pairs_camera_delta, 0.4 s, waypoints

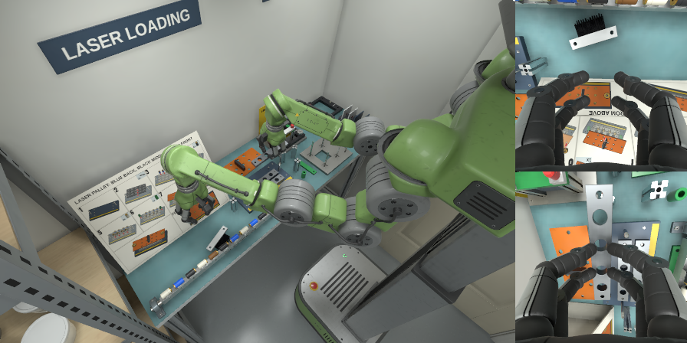R 50 -82 1043, -5 49 87, 64 69 -35, 12, tips 18 -12 146, 18 16 146, -18 16 146, -18 -15 146. L -192 133 863, 0 63 78, -74 52 -42, 30, tips 18 23 147, 18 -23 147, -18 -23 147, -18 23 147. Base. Camera 874, 0 -62 -78

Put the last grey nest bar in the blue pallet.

R: position x=-52 y=+68 z=+7 rotation rx=-8.2 ry=+0.7 rz=-3.1 grip=-12 thumb thumb_x=+0 thumb_y=+10 thumb_z=-5 index index_x=+0 index_y=-17 index_z=-7 middle middle_x=+0 middle_y=-17 middle_z=-7 ring ring_x=+0 ring_y=+17 ring_z=-7 | L: position x=+0 y=+0 z=+0 rotation rx=+0.0 ry=+0.1 rz=+0.0 grip=+1 index index_x=+0 index_y=+0 index_z=+0 middle middle_x=+0 middle_y=-1 middle_z=+0 ring ring_x=+0 ring_y=+1 ring_z=+0 | base forward=+0 left=+0 turn_left=+0.0
